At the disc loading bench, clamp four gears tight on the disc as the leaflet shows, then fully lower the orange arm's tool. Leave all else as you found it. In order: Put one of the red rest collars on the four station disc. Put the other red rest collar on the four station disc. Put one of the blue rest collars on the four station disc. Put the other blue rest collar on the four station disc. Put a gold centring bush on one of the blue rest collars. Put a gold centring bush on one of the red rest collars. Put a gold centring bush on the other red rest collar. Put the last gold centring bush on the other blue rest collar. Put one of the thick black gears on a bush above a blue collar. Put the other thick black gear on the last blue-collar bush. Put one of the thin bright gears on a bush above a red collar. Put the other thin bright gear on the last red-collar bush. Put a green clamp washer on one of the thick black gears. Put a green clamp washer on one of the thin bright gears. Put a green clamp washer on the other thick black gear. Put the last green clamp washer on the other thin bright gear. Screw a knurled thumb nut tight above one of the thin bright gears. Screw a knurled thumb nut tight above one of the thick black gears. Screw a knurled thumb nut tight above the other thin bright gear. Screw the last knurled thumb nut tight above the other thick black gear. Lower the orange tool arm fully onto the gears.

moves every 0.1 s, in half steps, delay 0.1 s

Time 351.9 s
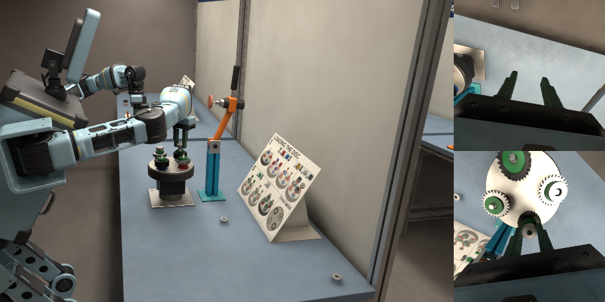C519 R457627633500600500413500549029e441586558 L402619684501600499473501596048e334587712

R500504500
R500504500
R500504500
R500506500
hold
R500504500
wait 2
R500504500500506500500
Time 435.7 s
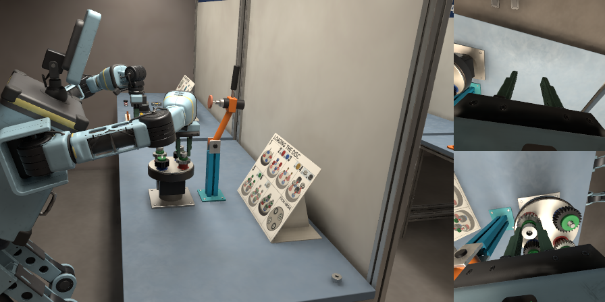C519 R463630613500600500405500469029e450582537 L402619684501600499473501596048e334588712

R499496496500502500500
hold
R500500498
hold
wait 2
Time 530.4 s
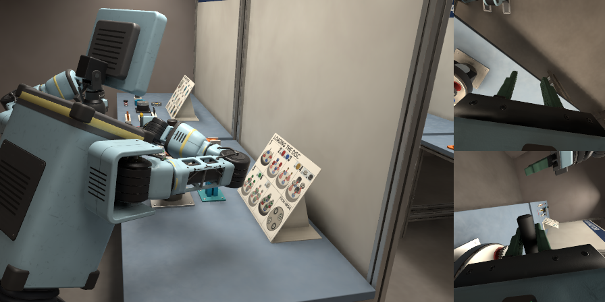C519 R420611620457531585492405530024e507608532 L370619649501600500434501575048e301592628

R501504498501500496500
R500504498501500496500
R500504498
R500506498501500496500
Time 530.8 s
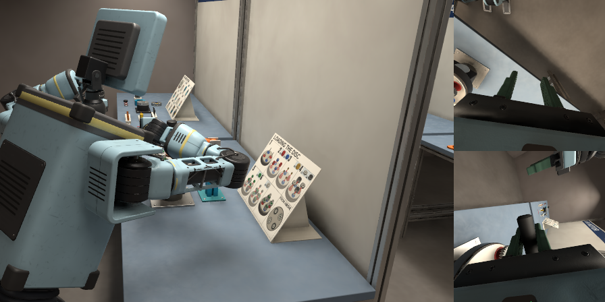C519 R420612620457531585490405530024e507609532 L370619649501600500434501575048e301592628

hold
R500508498501498494500
R500510498
R500512498
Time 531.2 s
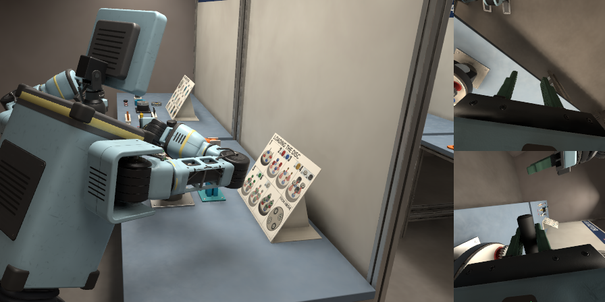C519 R420612620457531585490405529024e507609532 L370618649501600500434501575048e301592628

R500500500500500500500
R500500500500500498500
hold
hold
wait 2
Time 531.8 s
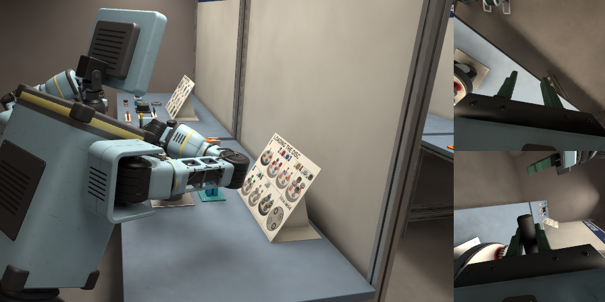C519 R420612620457531585490405529024e507609532 L370618649501600500434501575048e301592628

hold
R501502498501498494500
hold
R501504498
hold
R500506498
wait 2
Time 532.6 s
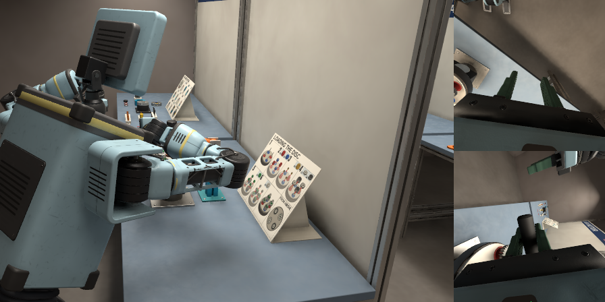C519 R420612620457531585489405529024e507609532 L370619649501600500434501575048e301592628

R499508496
hold
R500500500500500500500
R500500498500500498500
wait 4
R500500498499498496524
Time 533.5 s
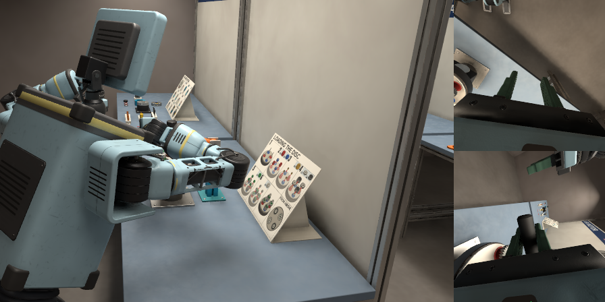C519 R420612620457531585490405529024e507609532 L370619649501600500434501575048e301592628

hold
hold
hold
R501500498500500498500
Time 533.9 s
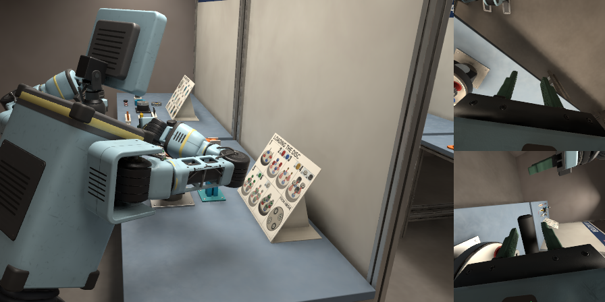C519 R420612620457532585488405530048e507608532 L370618649501600500434501575048e301592628

R506498490
R510494481
R515488470
R518484461
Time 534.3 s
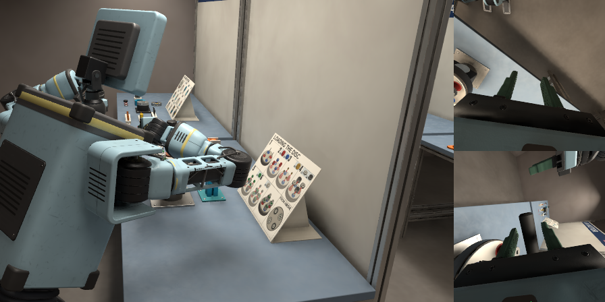C519 R421611617457532585487405530048e508607530 L370618649501600500434501575048e301592628

R524482455
R528480452
R532480451
R534484453e533478449
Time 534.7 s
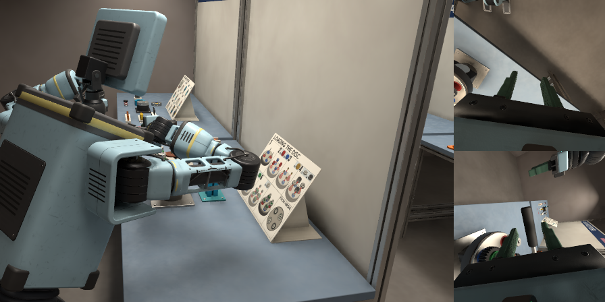C519 R427607607457532585487405530048e514605523 L370618649501600500434501575048e301592628

R541488456493500497500
R546490458489500496516
R549492462487500497500
R551496463485500495522
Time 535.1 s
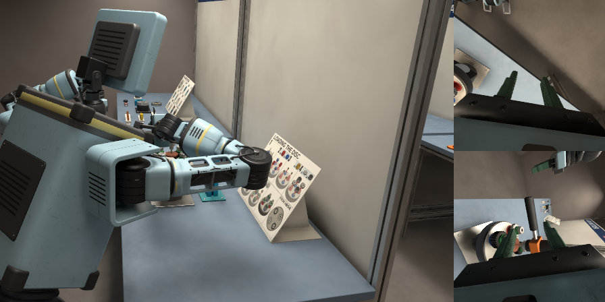C519 R436604597458537583486407535063e521599511 L370618649501600500434501575048e301593628

R553494465485500495500
R553492465485500495516e516460435
R553490465485500495500
R553492465485500495516
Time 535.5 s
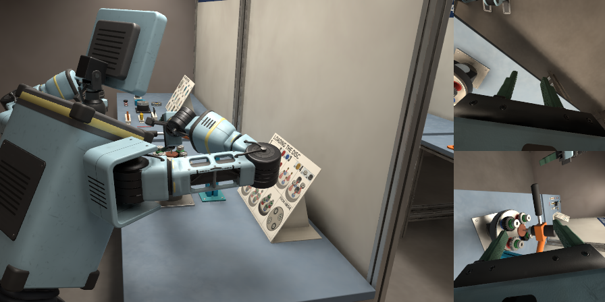C519 R447603589460547578483412545094e525591497 L370618649501600500434501575048e301592628

R551494465485500495500
R550492466485500495500
R544494469486500495500
R537494475489500496500
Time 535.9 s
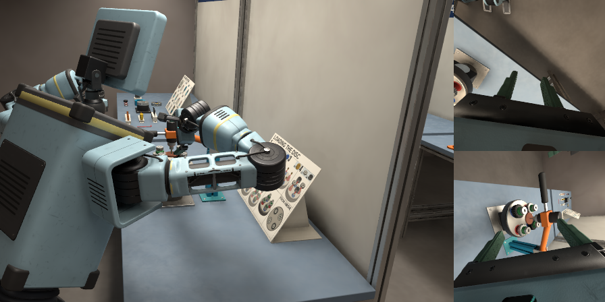C519 R458601581462557572481418554108e527587485 L370619649501600500434501575048e301592628

R528496481491500498500
R520498487494500499500
R511498493
hold
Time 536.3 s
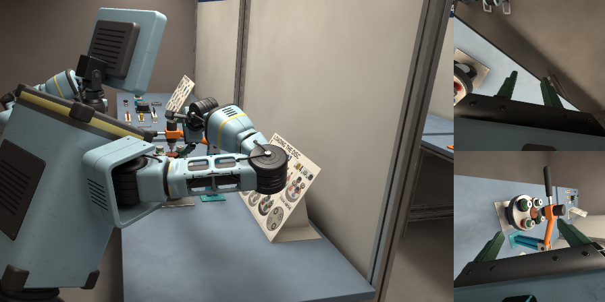C519 R464600578462562569480422559108e527587479 L370618649501600500434501575048e301592628

hold
hold
hold
hold
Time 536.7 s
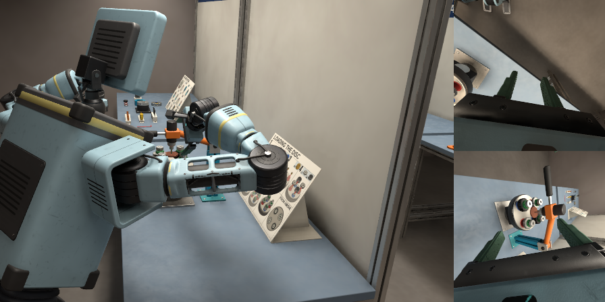C519 R464600578462562569480422559108e527587479 L370618649501600500434501575048e301592628

hold
hold
hold
